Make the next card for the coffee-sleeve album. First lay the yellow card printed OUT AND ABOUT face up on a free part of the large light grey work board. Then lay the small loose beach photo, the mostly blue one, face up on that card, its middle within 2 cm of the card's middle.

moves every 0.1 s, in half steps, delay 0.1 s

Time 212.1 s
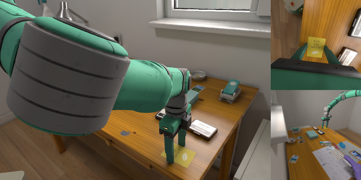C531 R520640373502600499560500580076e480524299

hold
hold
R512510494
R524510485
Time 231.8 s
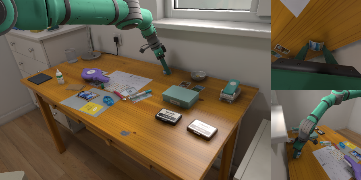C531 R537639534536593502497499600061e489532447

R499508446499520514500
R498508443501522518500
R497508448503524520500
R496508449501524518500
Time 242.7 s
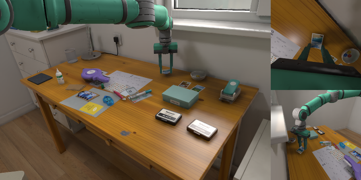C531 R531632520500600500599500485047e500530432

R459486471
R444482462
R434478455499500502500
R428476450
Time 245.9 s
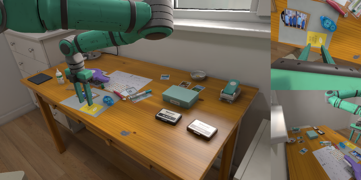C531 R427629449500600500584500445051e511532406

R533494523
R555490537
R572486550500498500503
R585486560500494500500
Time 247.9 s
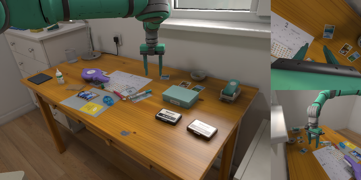C531 R517630511499600499597501476068e507524421

R576530558
R557526544
R539518528
R522508514
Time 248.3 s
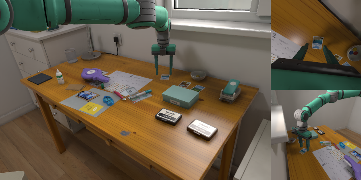C531 R530635520499600500597501476068e499531434

hold
hold
hold
R499508502498498499497
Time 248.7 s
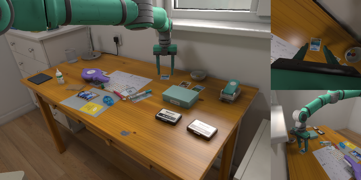C531 R531635521500600500597500476068e498532435

R499518502500498500496
R499522502500498500508
R502520501
R499520502
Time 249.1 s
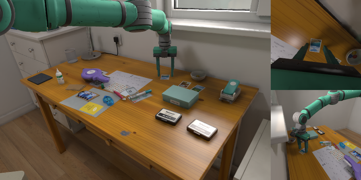C531 R531639521500600499597500477066e496535437

R500518500500498500497
R500514500
R499516502500500500497
R498516503500500500500
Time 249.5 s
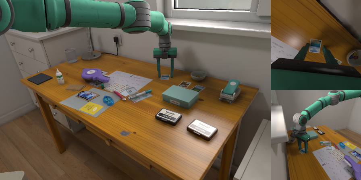C531 R531640521500600500597500478060e496535437

R498516503500500500497
hold
R497516500500500500497
hold
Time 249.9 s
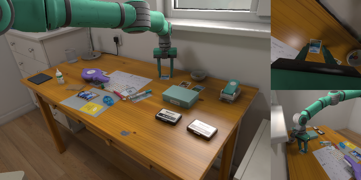C531 R531640521500600500597500478056e496535438

hold
R500516500500500500497
hold
R500516497500498500497
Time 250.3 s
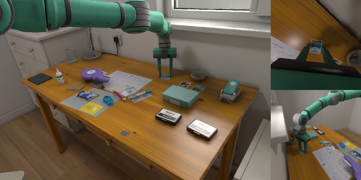C531 R530640521500600500597500477052e496535438

hold
R500516497500500500497
hold
hold
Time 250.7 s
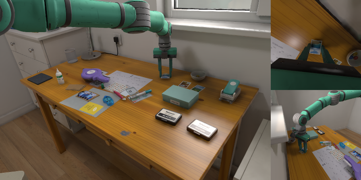C531 R531640521500600500597500478047e496535438

hold
hold
R498516496
R495516481
R491516468
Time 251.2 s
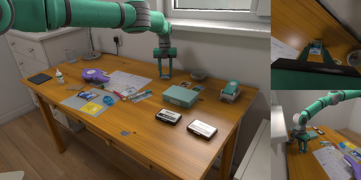C531 R530640521500600500597500478047e497535436

R495516486
R502516514
R501516521
hold
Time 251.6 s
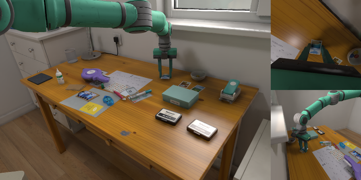C531 R530640521500600499597500477047e496535437

hold
R495516486
R492514471
R493508470
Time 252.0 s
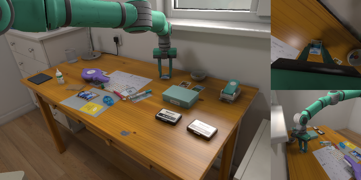C531 R530640519500600500597500477047e499534433

R497500485
R498488493
R501474498
R503466500
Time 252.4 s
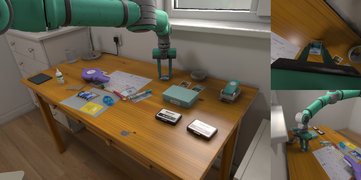C531 R529638517500600500597500478047e501532431

R500468500
R498480499
hold
hold
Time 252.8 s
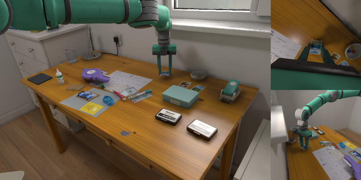C531 R529633517500600500597500478047e502529430

hold
R489496491
R473492482
R457488470
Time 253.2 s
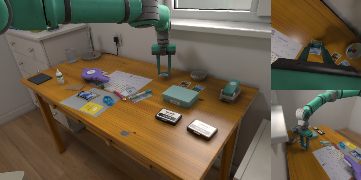C531 R527632515501600500597499478047e504528427

R442486461
R431482452
R424480452
R420480449499504502500
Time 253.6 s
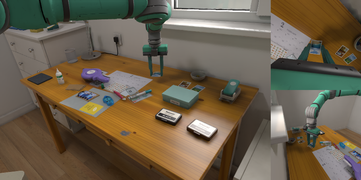C531 R512629506501600500597499478047e509521416

R419482448499508502500
R419484445499512502500
R417486444498512503500
R420492444498512503500
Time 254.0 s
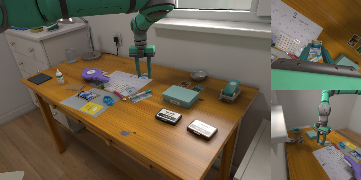C531 R494625494501600500595499470047e513515407

R420496444499512502500
R418496442499512502500
R417496444499512502500
R419498445499512502500
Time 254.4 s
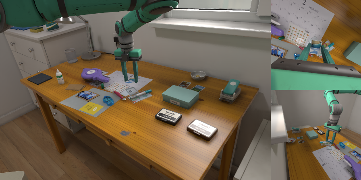C531 R477624483501600500592499462047e514513402

R419500445499512502500
R419502445499512502500
R417504447499512502500
R418502450499512502500
